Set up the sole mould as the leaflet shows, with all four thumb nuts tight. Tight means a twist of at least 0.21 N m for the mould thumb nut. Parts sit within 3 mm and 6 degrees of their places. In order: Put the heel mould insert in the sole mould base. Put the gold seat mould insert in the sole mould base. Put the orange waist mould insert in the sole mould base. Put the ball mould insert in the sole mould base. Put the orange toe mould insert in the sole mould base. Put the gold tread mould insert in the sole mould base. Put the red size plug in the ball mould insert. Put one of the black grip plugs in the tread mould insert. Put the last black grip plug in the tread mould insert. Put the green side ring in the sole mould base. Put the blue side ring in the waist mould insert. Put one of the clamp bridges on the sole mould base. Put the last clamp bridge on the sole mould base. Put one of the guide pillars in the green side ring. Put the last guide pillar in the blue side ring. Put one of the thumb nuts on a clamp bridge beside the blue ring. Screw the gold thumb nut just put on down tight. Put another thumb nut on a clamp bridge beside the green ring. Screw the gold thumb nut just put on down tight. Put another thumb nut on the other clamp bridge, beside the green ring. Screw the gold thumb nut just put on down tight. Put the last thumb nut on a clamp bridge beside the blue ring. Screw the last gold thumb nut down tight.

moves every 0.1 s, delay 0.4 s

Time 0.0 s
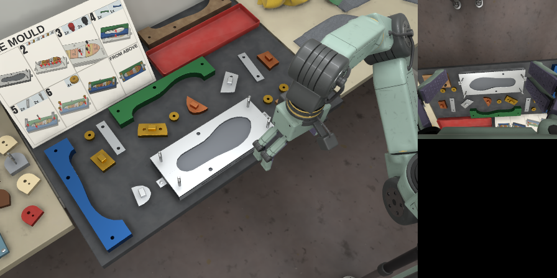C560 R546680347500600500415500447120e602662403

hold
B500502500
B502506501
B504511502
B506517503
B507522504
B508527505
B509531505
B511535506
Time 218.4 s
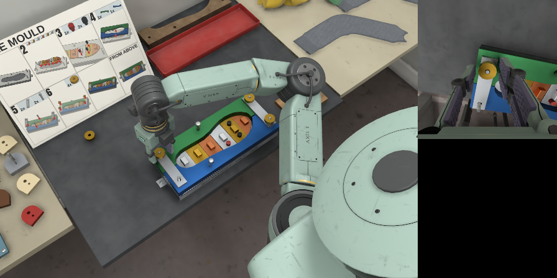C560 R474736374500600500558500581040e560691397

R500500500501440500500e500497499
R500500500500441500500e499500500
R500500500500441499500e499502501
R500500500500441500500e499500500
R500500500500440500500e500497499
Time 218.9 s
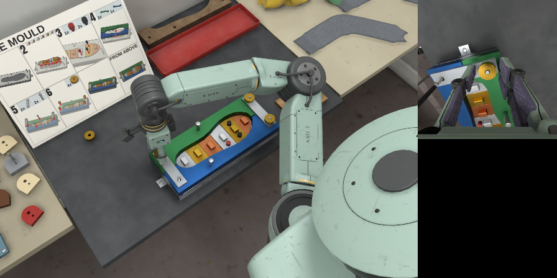C560 R474736374500600500453500588040e560691397

R501500500500441500500e500498499
R500500500500441500500e500500500
R500500500500440500500e500500500
R500500500500440500500e499504501
R500500500500440500475e500500500
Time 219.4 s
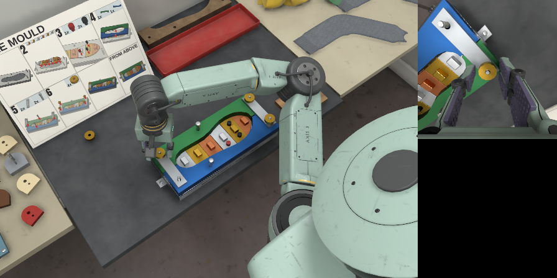C560 R474736374500600500400500497040e560691397

R500500500500441500500e498504501
R500500500500445500500
R500501500500465500500
R499501499500487500500
R500500499
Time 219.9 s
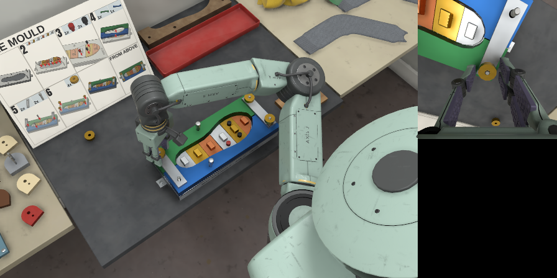C560 R474736374500600500459500409040e560691397

hold
hold
hold
R500501499500525500500
R500501500500550500500
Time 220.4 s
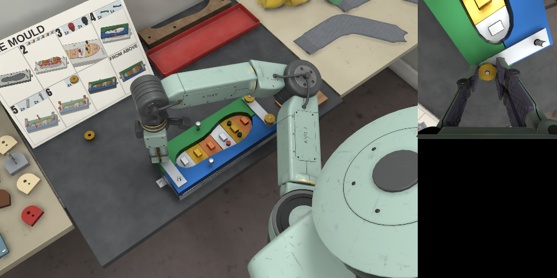C560 R474736374500600500511500401028e559695398

R500502500500558500500e506476493
R500502500500559500500
R500502500500560500500
R500502500500559500500e503484494
R500502500500559500500e501494498
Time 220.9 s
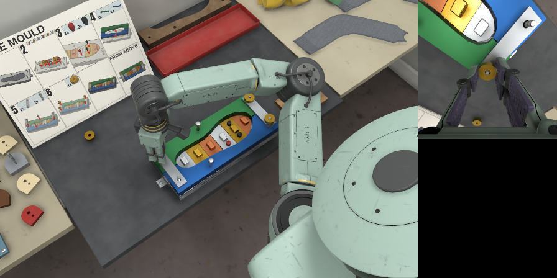C560 R474736374500600500475500403028e560692397

R500502500500559500500e500497499
R500501501500560500500e500500500
R501501501500560500500e500504501
R501501501500559500500e501501500
R501502501500559500500e501501500
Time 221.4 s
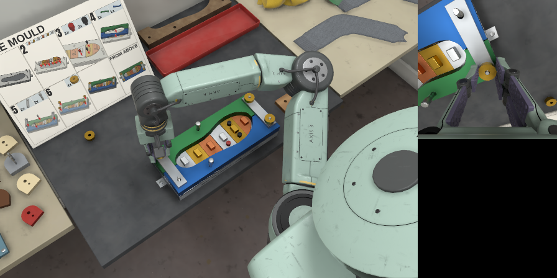C560 R474736374500600500400500490028e562682394

R501502500500561500500e501498499
R502502500500560500500e500504501
R502502500500560500500e502499500
R502502500500560500500e501502501
R502502500500561499500e501497499
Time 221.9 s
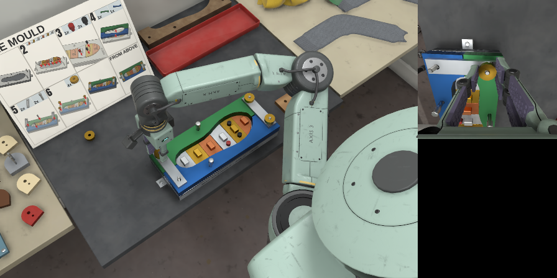C560 R474736374500600500446500584028e562682394

R502502500499560499500e500501500
R502502500499559499500e501500500
R502502500499559499500e499505502
R501502500500559500500e500500500
R501502500500559500500e500501500
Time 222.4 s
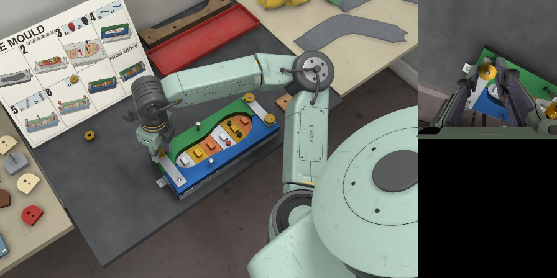C560 R474736374499600501553500585028e562681394

R501502500499560500500e500503501
R501502500499559500500e500502501
R500502500500560500500
R500502500500551500515e502486494
R500501500500510500512
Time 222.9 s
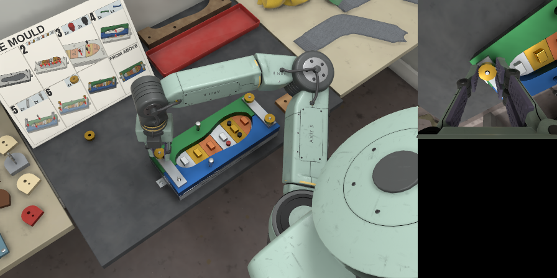C560 R474737374500600501600500500028e562682394

R500500500500466500500
R500499500500444500500
R500500500500441500500e494525509
R499500500500441500500
R500500500500440500500
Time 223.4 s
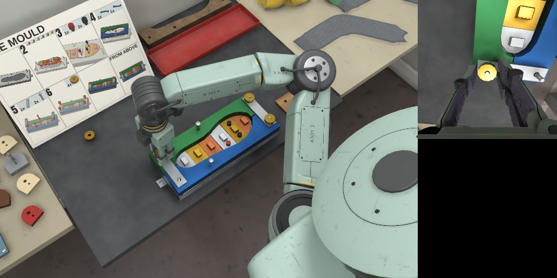C560 R474737374500600500576500435038e563679393

R500500500501440500500e499506502
R500501499501441500500
R500500500500441500500e500500500
R500500500500440500500e500498499
R501500500500440500500e501495498
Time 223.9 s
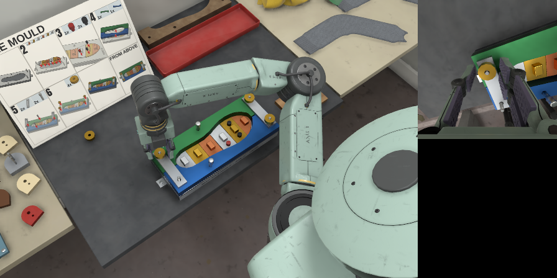C560 R474737374500600500592500538040e560691397

R500500499500440500500e499500500
R500500500500441500500e499503501
R500500500500440500500e499501500
R500500501500441500500e500498499
R500500501500441500500e500497499
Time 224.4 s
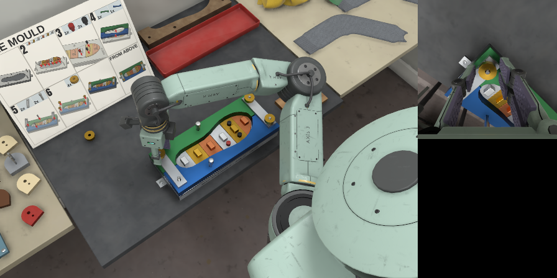C560 R474737374500600500506500600040e561691397

R500500500500440500500
R500500499500440500500e499500500
R500501500500440500500e499497499
R500500500501440500500e500496499
R500500500500441500500e498504501
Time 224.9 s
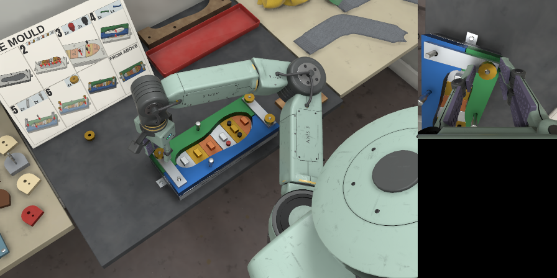C560 R474737374500600500413500550040e560691397

R500500500500441500500e500497499
R500500500500440500500
R500499500500441500475e498504501
R500500500500441500500e499500500
R500500501501445500500
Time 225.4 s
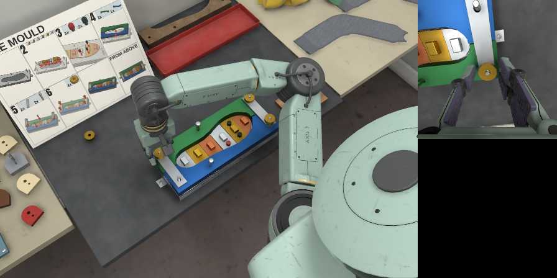C560 R474737374500600500417500444040e560692397

R500500500500466500500
R500500500500491500500
R500501500500522500500
R500501500500547500500e505482495
R500501500500557500500
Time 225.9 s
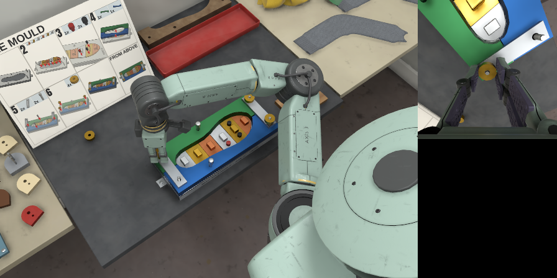C560 R474737374500600500507500400028e560693398

R500501500500559500500e505484495
R500501500500559500500
R500501500500559500500
R500501500500559500500e503486495
R500501500500559500500e501498499
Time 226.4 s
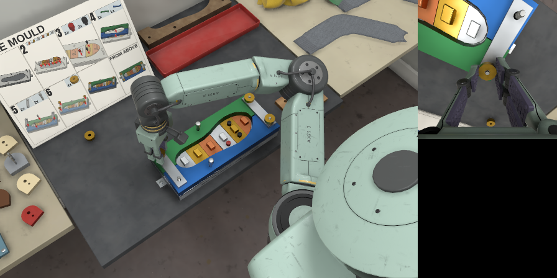C560 R474737374500600500446500416028e561688396

R500501500500559500500e501500500
R500501500500560500500e500505502
R501501500500559500500e501500500
R501501500500559500500e501502501
R501501500500559500500e501500500
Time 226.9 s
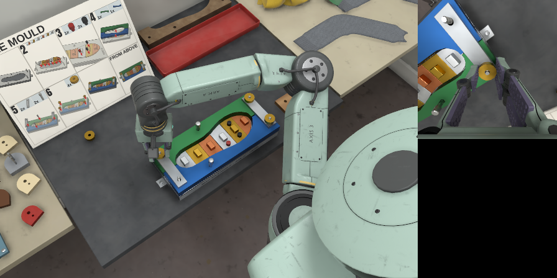C560 R474737374500600500400500510028e562682394

R501501500500559500500e501503501
R501501500500561500500e501498499
R500501500500556500500e500502501
R500501501500534500500
R501500501501513500500
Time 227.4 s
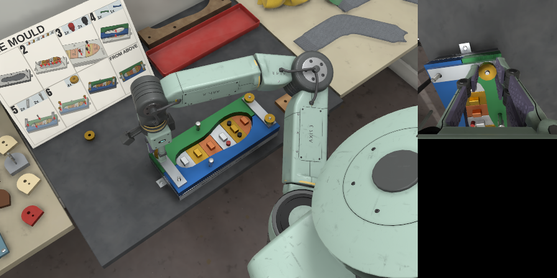C560 R474737374500600500464500593028e562682394

hold
hold
R502500500500525499500e500496498
R502500500500549499500e500499500
R502500500500558499500e500502501
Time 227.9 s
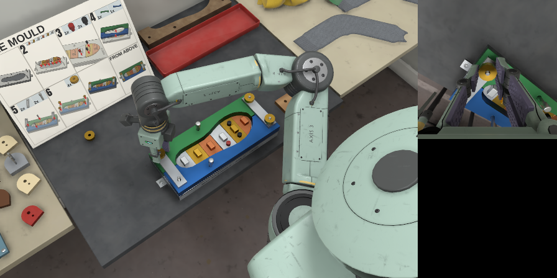C560 R474737374499600500528500596028e562682394

R501500501500556500500e500503501
R501500501500535500500
hold
R502500499500502499500
hold
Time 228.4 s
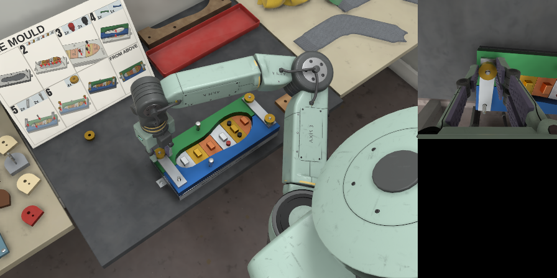C560 R474737374500600501582500557029e562682394

R502500499500500499515
hold
hold
hold
hold
hold
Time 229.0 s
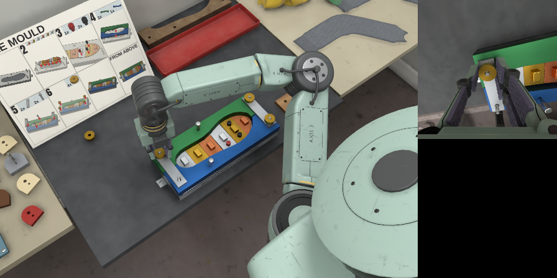C560 R474737374499600501592500539027e562682394

hold
hold
R500488500
R500476500
R497469501500497500500
R491469504500492500506
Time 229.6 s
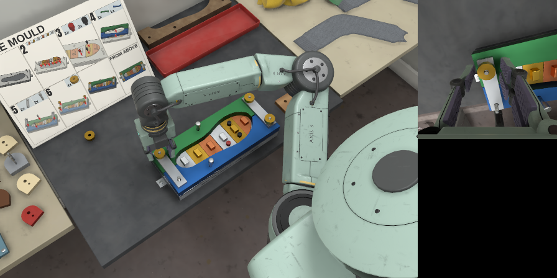C560 R475737374500600501592500539043e562682394

R474478510500478500500
R458491515500463500500
R446503520500453500500
R442511522500449500500
R441517523500447500500
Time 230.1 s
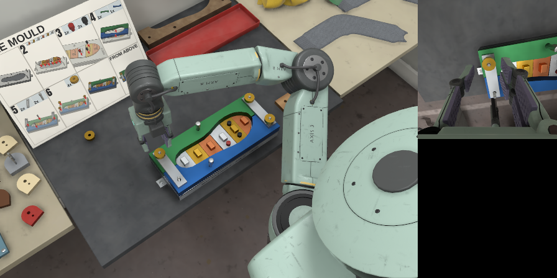C560 R473725375500600501590500544044e560677392

R441522523501448501500
R444527523501451501500
R449531521501455501500
R461531516501465501500
R473529511502475501500
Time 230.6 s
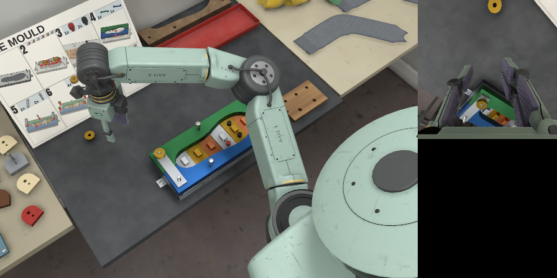C560 R443727387501600499518501598049e533686394

R485523506502486502500
R494518503501494501500
R499510501501498501500
hold
hold
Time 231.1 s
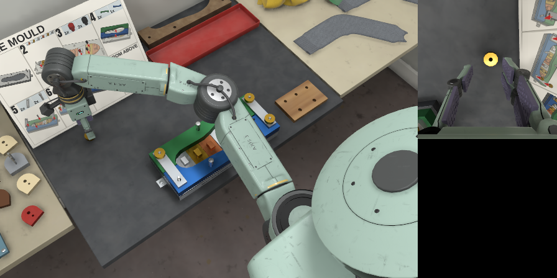C560 R422742396501600499454501589049e510697388

R500500501500500500500
hold
hold
R500508500500501500500
R500515500500502500500
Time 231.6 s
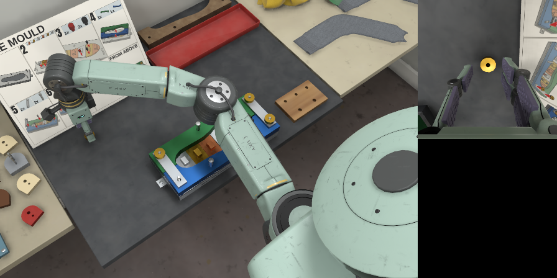C560 R421746396500600500451500587049e510699388

R500517500500502500500
R500514500
R500510500
R500506500500500500466
hold
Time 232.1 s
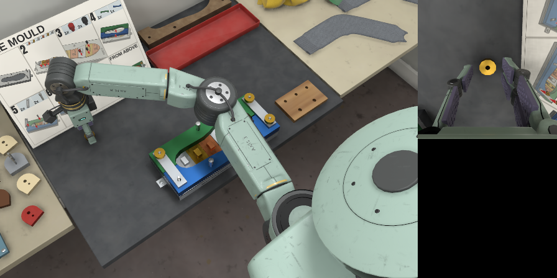C560 R421749396500600500452500588049e510700388

hold
hold
hold
hold
hold
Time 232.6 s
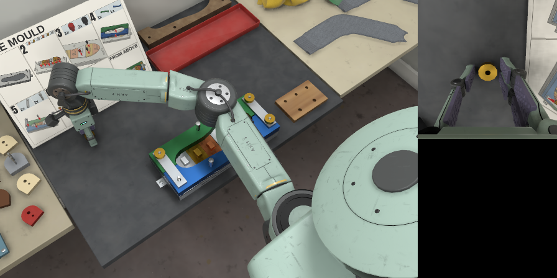C560 R421753396500600500453500588038e510703389

hold
R500499500
R500494500
R500487500
R500481500
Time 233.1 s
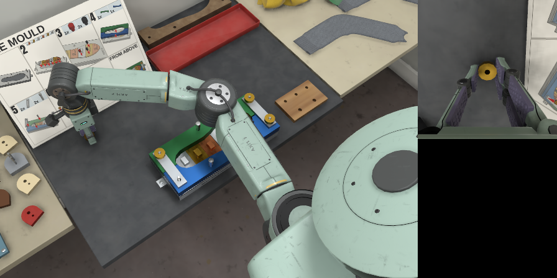C560 R421753396500600500453500588027e510703389

R500479500
R500483500
R501488500
R500494500
hold
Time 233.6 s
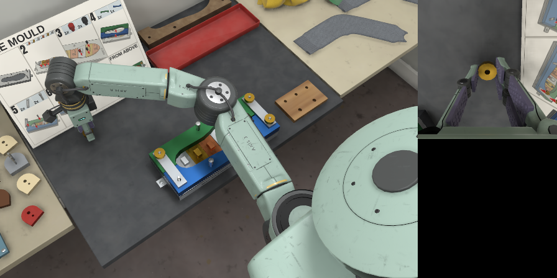C560 R421747396500600500453500588027e510700388

R500500500
hold
hold
hold
R506495496500493500500
R514490492500483500500
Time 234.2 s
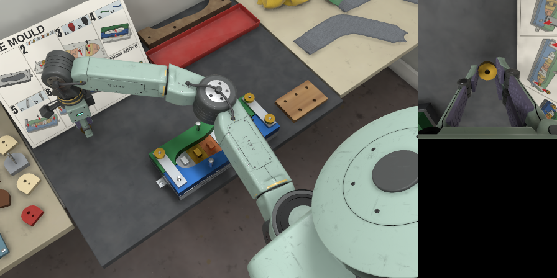C560 R421743396500600500453500588027e510697388

R524486487500472500500
R531485482499463500500
R536486478499457499500e535489512
R539487477499454499500e533489510
R541487477500452499500e535487508
R543489477500451499500e535486506
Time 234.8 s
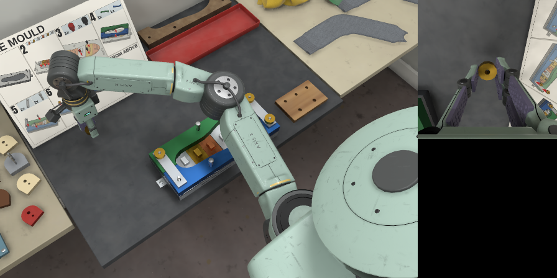C560 R425740394500600501439499579027e516696390

R541489478499452498500
R539490478499452498500e530494504
R539491477499452499500e530492502
R540491476499451499500e530499503
R540492476499452499500e529495500
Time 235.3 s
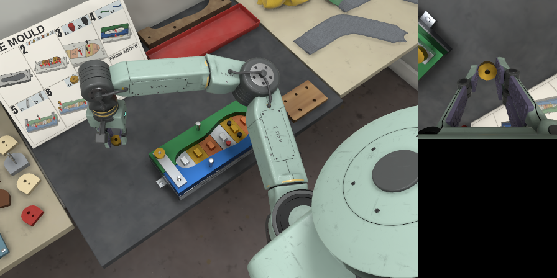C560 R448733380499600501400499498027e535689395

R539494476500452498500e527497500
R537497478500455499500e527495498
R536501479499458499500e526500499
R530503483499465499500e518510502
R523506486499472499500e510516504
